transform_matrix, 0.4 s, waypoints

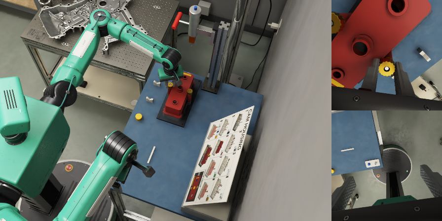R 501 -17 524, 0 0 -100, 0 -100 0, 110. L 440 583 129, 0 -1 -100, -84 -54 0, 25. Base. Camera 747 -351 1672, -16 45 -88, 94 34 1
right matrix: 1.000 0.000 -0.002 0.501 0.000 -1.000 -0.002 -0.017 -0.002 0.002 -1.000 0.524; gripper: 0.110
left matrix: 0.541 -0.841 0.001 0.440 -0.841 -0.541 -0.006 0.583 0.005 0.002 -1.000 0.129; gripper: 0.025
base: 0.000 0.000 0.000

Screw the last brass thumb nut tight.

right matrix: 1.000 0.000 -0.001 0.500 0.000 -1.000 -0.001 -0.018 -0.001 0.001 -1.000 0.524
left matrix: -0.292 -0.956 -0.005 0.440 -0.956 0.292 -0.005 0.582 0.007 0.003 -1.000 0.129; gripper: 0.000
base: 0.001 0.000 0.000
